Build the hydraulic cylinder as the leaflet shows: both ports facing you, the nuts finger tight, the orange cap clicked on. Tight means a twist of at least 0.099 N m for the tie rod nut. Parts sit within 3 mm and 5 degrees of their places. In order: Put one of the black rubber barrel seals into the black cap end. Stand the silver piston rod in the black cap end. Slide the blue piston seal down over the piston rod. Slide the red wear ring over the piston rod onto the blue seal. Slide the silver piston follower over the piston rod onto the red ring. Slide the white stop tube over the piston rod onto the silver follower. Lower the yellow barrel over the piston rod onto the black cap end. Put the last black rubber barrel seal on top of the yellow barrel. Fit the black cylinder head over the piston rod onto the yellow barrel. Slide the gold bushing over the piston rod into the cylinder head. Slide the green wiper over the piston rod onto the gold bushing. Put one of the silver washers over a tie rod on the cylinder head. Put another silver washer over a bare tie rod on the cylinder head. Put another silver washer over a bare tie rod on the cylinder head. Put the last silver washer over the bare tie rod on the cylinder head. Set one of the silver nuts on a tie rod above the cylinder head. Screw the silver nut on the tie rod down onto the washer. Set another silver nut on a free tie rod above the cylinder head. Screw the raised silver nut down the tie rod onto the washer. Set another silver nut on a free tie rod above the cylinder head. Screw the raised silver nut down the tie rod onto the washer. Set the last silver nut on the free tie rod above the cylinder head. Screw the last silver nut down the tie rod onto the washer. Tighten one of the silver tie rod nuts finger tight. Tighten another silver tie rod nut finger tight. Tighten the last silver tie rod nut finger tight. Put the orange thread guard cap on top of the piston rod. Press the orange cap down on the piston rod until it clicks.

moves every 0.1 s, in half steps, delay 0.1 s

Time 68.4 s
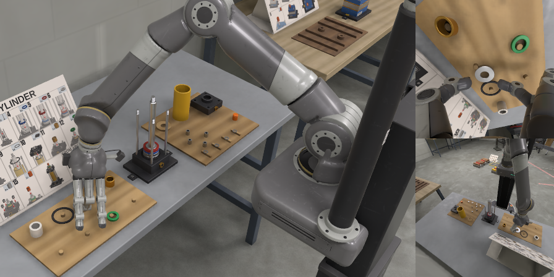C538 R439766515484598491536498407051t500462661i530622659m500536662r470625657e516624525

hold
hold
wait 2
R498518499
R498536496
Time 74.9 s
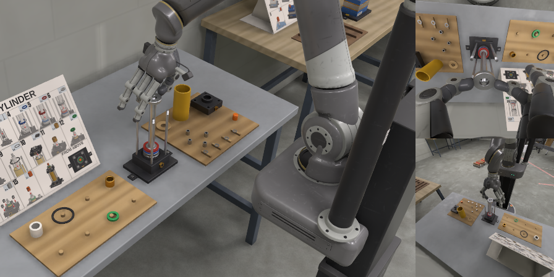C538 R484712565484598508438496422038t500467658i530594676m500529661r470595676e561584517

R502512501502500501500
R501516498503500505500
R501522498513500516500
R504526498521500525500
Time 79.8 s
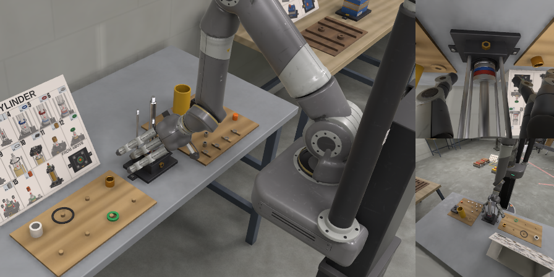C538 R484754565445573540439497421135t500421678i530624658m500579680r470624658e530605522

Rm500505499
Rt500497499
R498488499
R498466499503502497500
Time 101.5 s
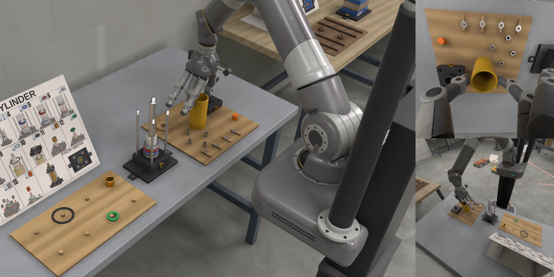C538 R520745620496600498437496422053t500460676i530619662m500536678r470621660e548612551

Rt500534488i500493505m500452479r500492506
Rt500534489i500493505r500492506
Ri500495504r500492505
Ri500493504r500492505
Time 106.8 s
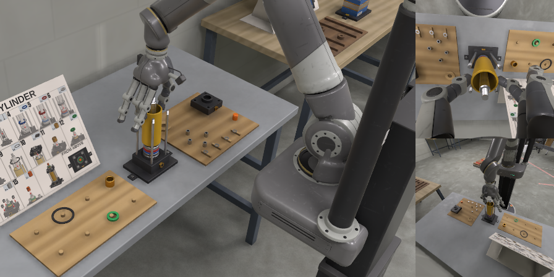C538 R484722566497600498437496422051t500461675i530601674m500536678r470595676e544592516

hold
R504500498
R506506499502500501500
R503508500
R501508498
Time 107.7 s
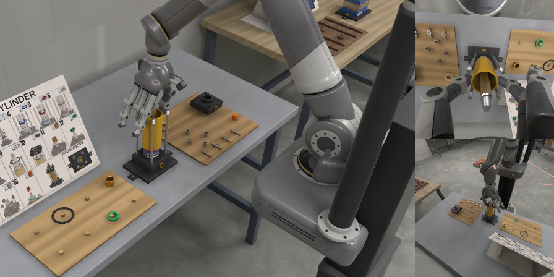C538 R484727566496600498437496422051t500461675i530601674m500536678r470595676e543593517

R501518498
R501516498
R500514500
R500510500
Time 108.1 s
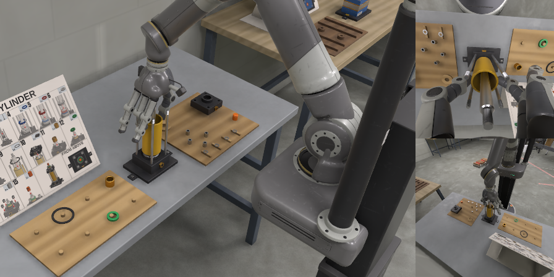C538 R484732566496600498437496422051t500461675i530601674m500536678r470595676e541595518

R501506498
R503504500
hold
R500498500
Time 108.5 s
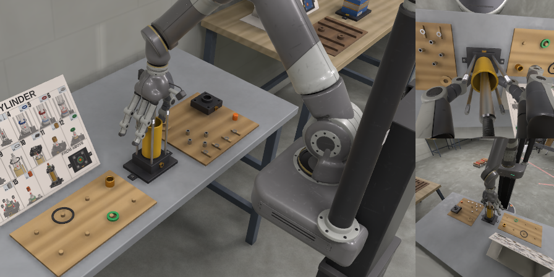C538 R485734565496600498437496422051t500461675i530601674m500536678r470595676e540596519

R500498500
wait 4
R502500501t500517496i500503498m500473492
Rt500501500i500501500m500499500
Rt500498500m500501500
Rt500497500m500502500
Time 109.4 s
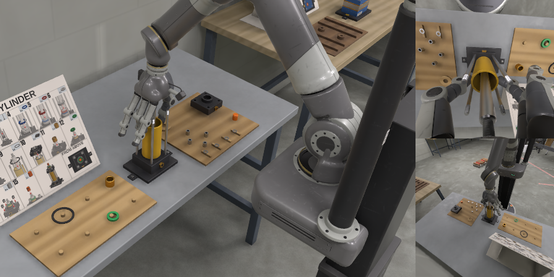C538 R484734566496600498437496422053t500461676i530600675m500537678r470595676e539596520

Rt500496500m500502500
Rt500492500i500507496m500507500r500508496
Ri500513492m500508500r500517490
Rt500495500m500506500r500521487
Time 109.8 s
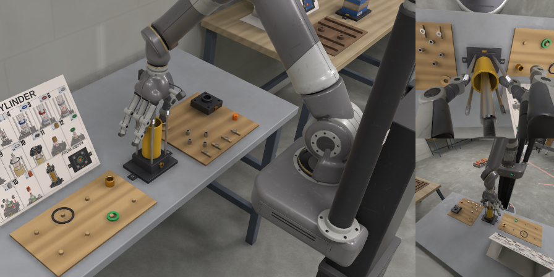C538 R485734566496600498437496422065t500455676i530605672m500543678r470600674e539596519

Ri500508494m500502500r500516489
Ri500505496r500513490
Ri500505496
Ri500512490r500505495
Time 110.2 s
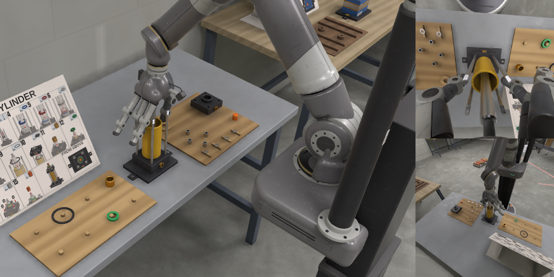C538 R485734566496600498437496422071t500452676i530613667m500547678r470621660e539596519

Ri500512490r500503498
hold
Ri500504496
Rt500497501m500502501
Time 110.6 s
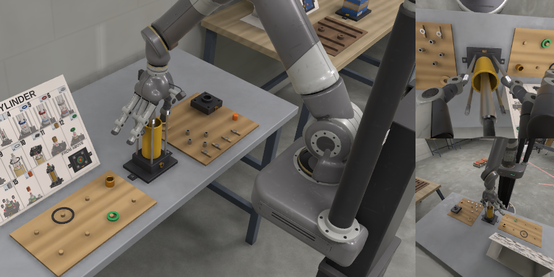C538 R485734566496600498437496422071t500452676i530624658m500547678r470625657e539596519

Rt500487504m500513503
Rt500471504m500528503
Rt500463500m500533500
Rm500530497
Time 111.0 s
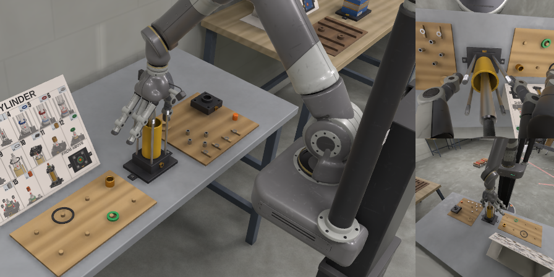C538 R485734566496600498437496422111t500432680i530625657m500567682r470625657e539596519

hold
Rt500490497
Rt500494498
hold
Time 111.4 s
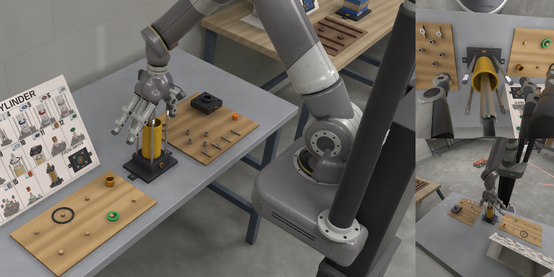C538 R485734566496600498437496422152t500409677i530625657m500590678r470625657e539596519

R500490500t500499500
R498472499
R498450499t500503501i500500501m500495501
R500430500t500514505i500495504m500479506r500496503
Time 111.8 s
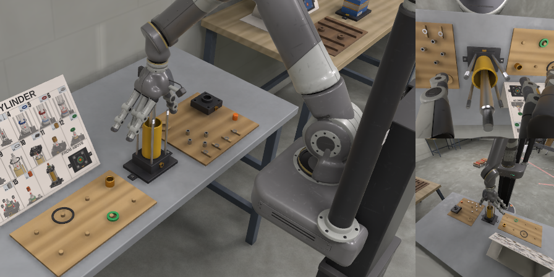C538 R484730566496600498437496422152t500407676i530625657m500590678r470625657e541595519

R500414500t500505499i500499500m500496499r500500499e533470472
R500402500t500501498m500501497r500501499e537470470
R498396499t500500497m500505496e539474475
R498396496m500499499e537478476
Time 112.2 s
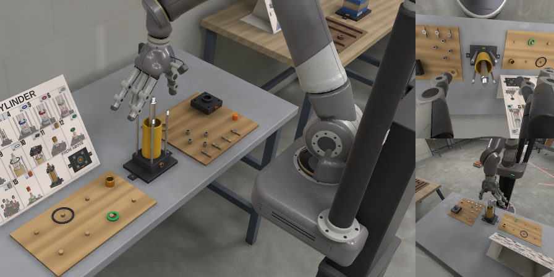C538 R484710566495600499437496422144t500414677i530619662m500582679r470624657e549589513

R489410486498500499500t500511500m500490500e525482479
R470434468t500505501i500505496m500492502r500499501
R452476451t500513503i500502498m500479503r500494505
R446526443500500497500t500503499i500505495m500497499r500501500
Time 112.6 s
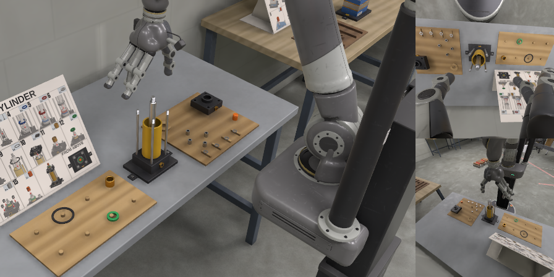C538 R480692560495600498437496422129t500421677i530620661m500574679r470624657e555584508

R445558440t500507499m500494498
R447566442501500498500t500505498m500502498
R450566444t500508499m500498499
R450568441t500509499m500496499
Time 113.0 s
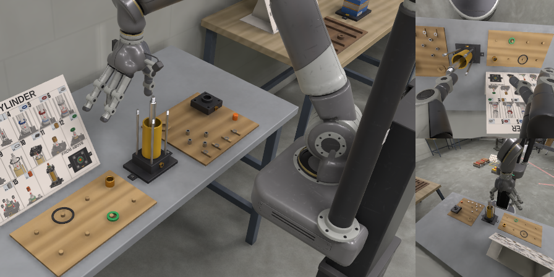C538 R468705547497600499437497422114t500429676i530619662m500566678r470624657e546588506

R447572442t500509500m500496500
R447570444502500501500t500508500m500495500
R447570444t500507500m500494500
R447570444t500506500e444544480
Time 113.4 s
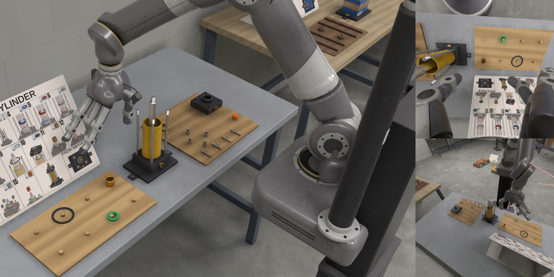C538 R456720534498600499437498422099t500439676i530619662m500561678r470625657e534595504

R447570444500500500500t500506500m500490500
R448568443t500507500m500495500
R448568443t500507500m500495500
R448570443t500507500m500495500
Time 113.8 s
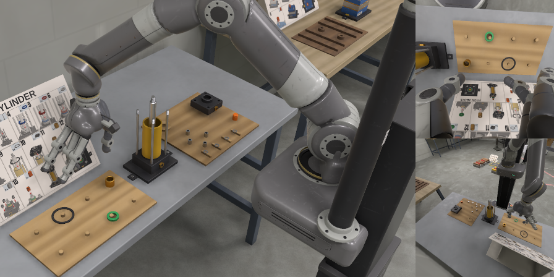C538 R444736522499600499437499423084t500445676i530619662m500553678r470625657e522606500

R447570444502498501500t500508495m500491496
R450572447t500509499i500504497m500484499r500496503
R455574451502500501500t500502498i500506495m500498500r500501500
R461578459t500504493m500497493r500501499
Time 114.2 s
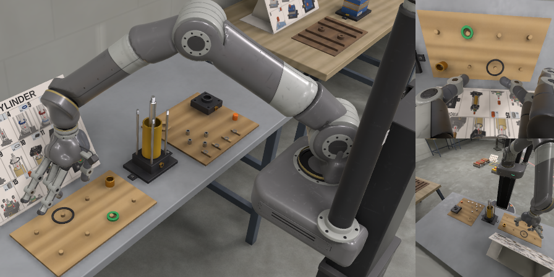C538 R433752509500600500437500422063t500455674i530621661m500541676r470623658e510620495

R474570471
R487554487t500504492m500498492
R495532496t500504498i500499500m500496500r500499501
R500514500t500510498i500497503m500484497r500495504
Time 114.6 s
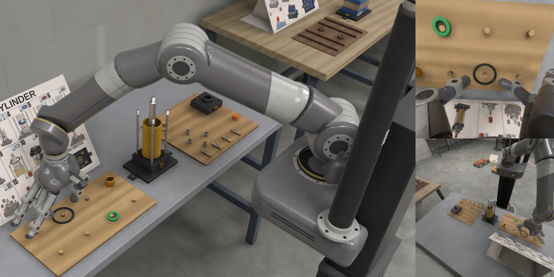C538 R428766504500600501437500422057t500459666i530624657m500539668r470624657e503633492

R499504502t500500498i500501499m500500498r500501500
Rt500501502i500499501m500495497r500499501
Rt500494501i500502498m500508499r500503498
Rt500496499r500501499
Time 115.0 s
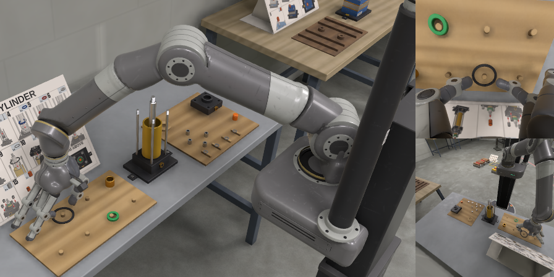C538 R428767504499600501437500422047t500463665i530623658m500533666r470623658e502634492

hold
hold
R501516498
R501532498
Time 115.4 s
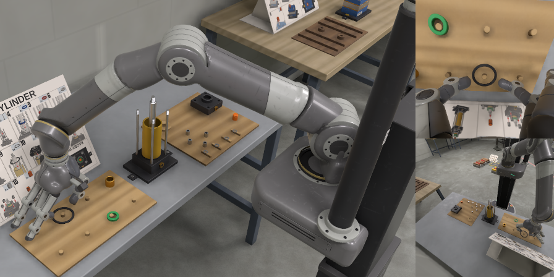C538 R428768504499600501437500422055t500460664i530625657m500539666r470624657e503634492

R500532500
R500522503
R502510501t500501500e497508495
R502510501
